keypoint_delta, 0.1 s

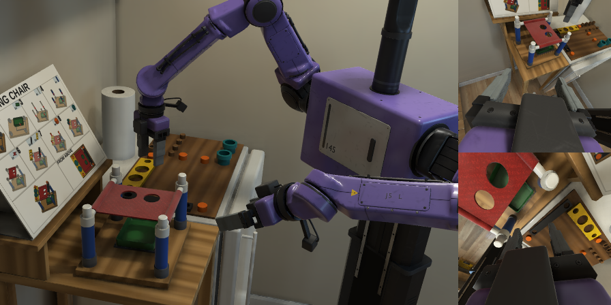R -160 678 1329, 0 100 0, -70 0 71, 56. L 68 595 940, -61 57 55, 67 0 75, 94. Base. Camera 1735, 3 44 90, 100 -7 0

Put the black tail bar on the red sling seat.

R504502539487500491513500511 L500500500 B500500500
